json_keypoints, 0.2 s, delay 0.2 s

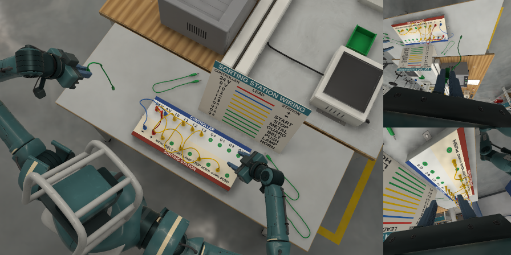R 420 -283 221, 17 62 -76, -96 27 0, 49. L 354 242 558, 44 -18 -88, 38 92 0, 10. Base. Camera 110 -253 1511, 25 13 -96, 49 -87 1
{"right": {"points": [399.7, -357.4, 313.2, 453.7, -292.1, 221.3, 387.0, -273.5, 221.5]}, "left": {"points": [301.1, 264.0, 663.7, 360.2, 256.2, 558.5, 348.7, 228.2, 558.4]}, "base": [0.0, 0.0, 0.000]}

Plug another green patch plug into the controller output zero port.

{"right": {"points": [399.8, -357.6, 313.2, 453.7, -292.3, 221.4, 387.1, -273.7, 221.5]}, "left": {"points": [283.6, 186.4, 668.5, 341.3, 170.1, 564.1, 332.8, 152.0, 564.1]}}
